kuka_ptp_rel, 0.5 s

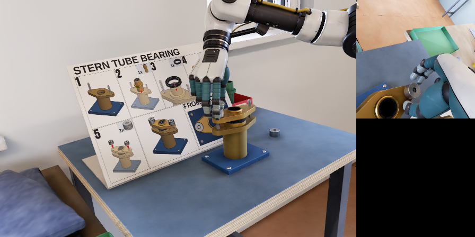R joints 13 42 99 79 -95 -65, 412 -338 144, 0 1 -100, 20 98 1, 40, tips 15 19 124, 24 75 125, 6 74 125, -10 40 66, -22 39 60. Torso joints 457. Base. Camera 340 350 383, 22 -91 -34, -98 -20 -9

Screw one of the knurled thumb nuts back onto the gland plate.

PTP_REL {A1 6.43, A2 -4.65, A3 -6.28, A4 -1.80, A5 -12.61, A6 -13.57}
GRIP(40.4)
